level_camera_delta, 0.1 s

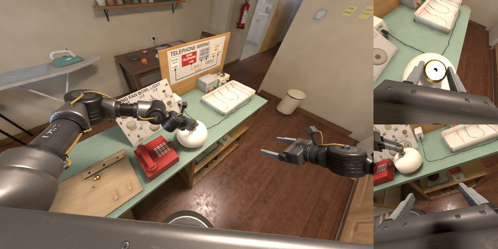R 382 480 295, -42 64 64, 84 0 55, 110. L 33 536 490, 47 66 59, 78 0 -63, 55. Base. Head 5 49. Camera 708, 0 75 66, 100 0 0

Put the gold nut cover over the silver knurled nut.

R500500500 L500504500500500500496 B500500500
